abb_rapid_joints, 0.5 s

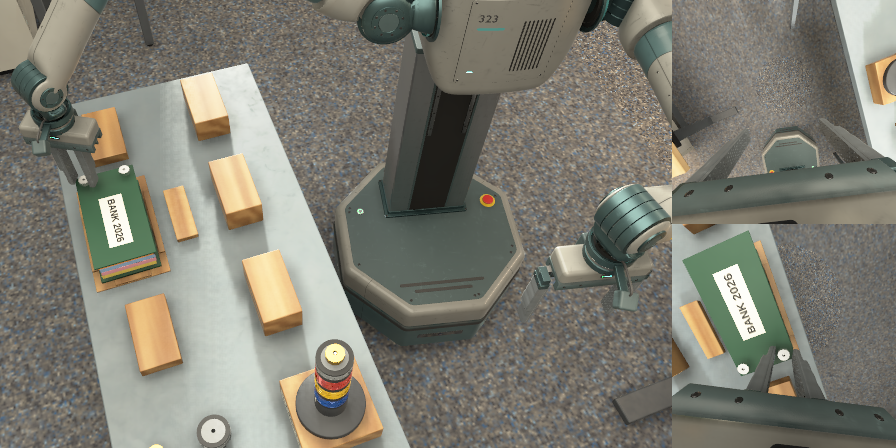R joints 9 121 -72 84 144 -45 142, 192 -844 882, 0 0 -100, -26 -96 0, 31. L joints 85 6 -62 79 79 -115 70, 639 -27 1026, 0 0 -100, 0 -100 0, 128. Torso joints 655. Base. Camera 1058 -482 1986, -54 10 -84, 12 99 4
T_ROB_R: MoveAbsJ [9.2,120.8,-72.1,84.4,144.4,-44.9,141.9], vmax, fine, tool0;
T_ROB_R: g_MoveTo 30.6;
T_ROB_L: MoveAbsJ [85.0,5.6,-62.4,78.9,79.0,-115.4,69.6], vmax, fine, tool0;
T_ROB_L: g_MoveTo 128.0;
Set_torso [654.9];
Set_base [0.0,0.0,0.0];

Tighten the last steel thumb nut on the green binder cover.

T_ROB_R: MoveAbsJ [25.3,118.2,-74.8,84.1,128.5,-52.4,82.9], vmax, fine, tool0;
T_ROB_L: MoveAbsJ [85.1,5.6,-62.4,78.8,79.0,-115.4,69.6], vmax, fine, tool0;
Set_base [-0.2,0.0,0.0];
